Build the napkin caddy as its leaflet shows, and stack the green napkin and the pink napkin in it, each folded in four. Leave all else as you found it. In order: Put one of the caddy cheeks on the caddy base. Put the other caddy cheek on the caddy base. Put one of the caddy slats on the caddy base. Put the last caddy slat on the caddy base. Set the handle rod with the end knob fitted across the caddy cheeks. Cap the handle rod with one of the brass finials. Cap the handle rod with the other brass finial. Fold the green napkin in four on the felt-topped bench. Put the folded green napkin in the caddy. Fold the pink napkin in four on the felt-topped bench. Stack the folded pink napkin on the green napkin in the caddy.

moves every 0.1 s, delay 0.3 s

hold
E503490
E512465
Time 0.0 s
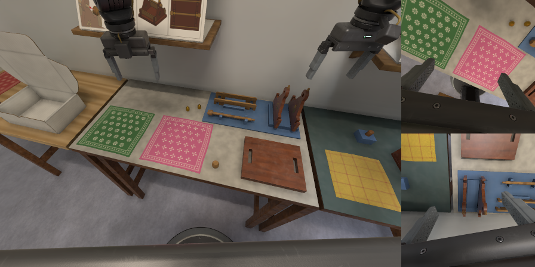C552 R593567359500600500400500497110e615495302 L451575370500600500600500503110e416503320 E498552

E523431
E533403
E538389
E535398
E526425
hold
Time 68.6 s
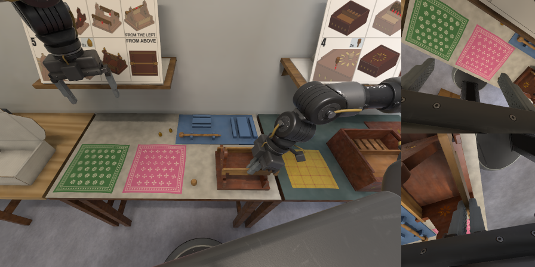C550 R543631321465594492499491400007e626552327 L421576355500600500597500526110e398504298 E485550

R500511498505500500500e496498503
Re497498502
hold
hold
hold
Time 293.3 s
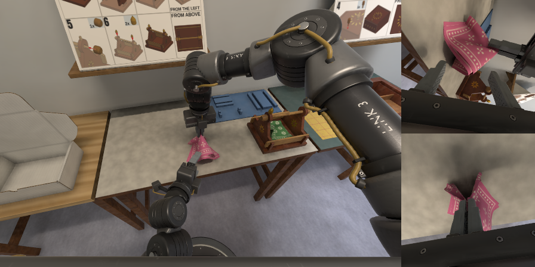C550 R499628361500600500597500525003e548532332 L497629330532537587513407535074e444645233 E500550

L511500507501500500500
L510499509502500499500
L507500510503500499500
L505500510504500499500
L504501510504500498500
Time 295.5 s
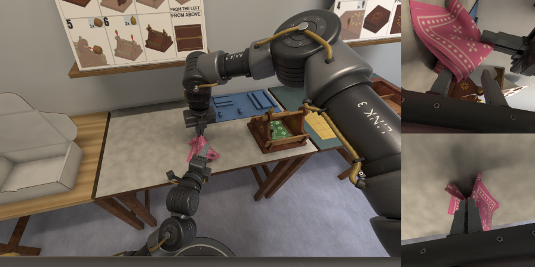C550 R499628361500600500597500525003e547532332 L506629342534521592507402519044e438646246 E500550

L500496499503500499500
L500497499503500499491
L500497499503500499500
L499496500503500499492
L499496500503500499500
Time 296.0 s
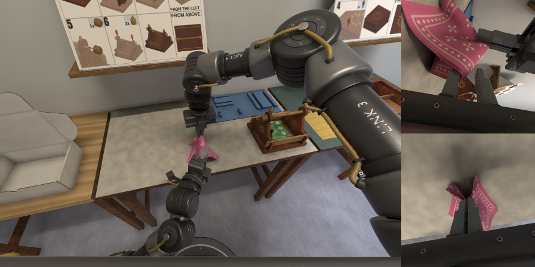C550 R499628361500600500597500525003e548532332 L506627342534516593505401515026e437646246 E500550

L500496500503500499495
L500496500
L500497500502500499500
L500497500
hold
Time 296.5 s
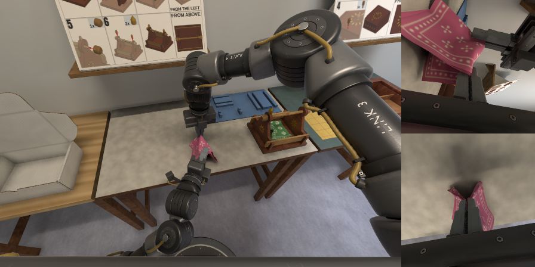C550 R499628361500600500597500525003e548532332 L506625342534511593504401510002e435646246 E500550

hold
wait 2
R500499500500500500514
R500499499500500500531
hold
R501499499500500500526
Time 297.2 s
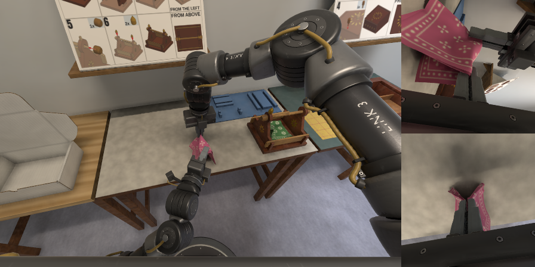C550 R499628361500600500597500525003e547532332 L506624342534509594503400508002e435646246 E500550

R501498498
R501498497500500500505
R502498493
R503498489500500500506
R504498486
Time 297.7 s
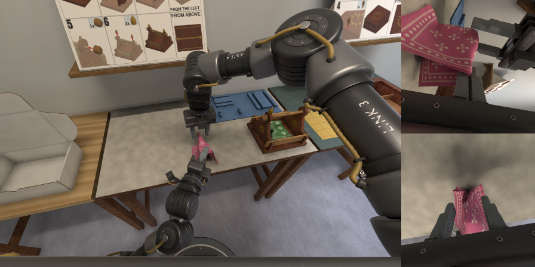C550 R499628360500600500597500525050e548532332 L506624342534509594503400508002e435646246 E500550

R504498486500500500505
R504498487
R504497487500500500504
R503498487
R502498489
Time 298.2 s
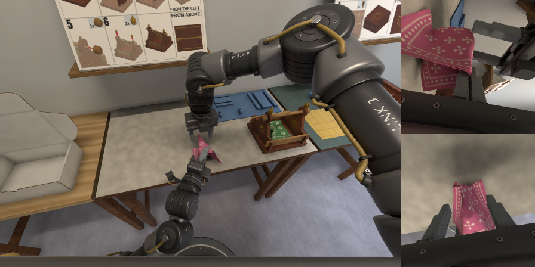C550 R501627355500600500597500524061e552530333 L506624342534509594503400508002e435646246 E500550

R501499493
hold
hold
hold
R500503499500500500497
